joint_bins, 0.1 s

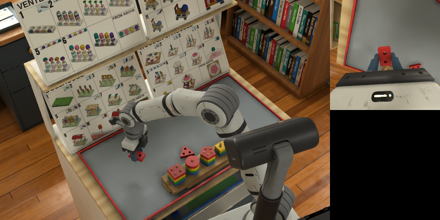R joints -37 27 103 0 50 -6, 481 313 961, 0 0 -100, 68 -74 0, 34. Torso joints 480. Base. Camera -503 559 2299, 63 -24 -74, -38 -92 -3

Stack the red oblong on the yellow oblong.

137 120 140 128 124 100 69 128 128 128 128
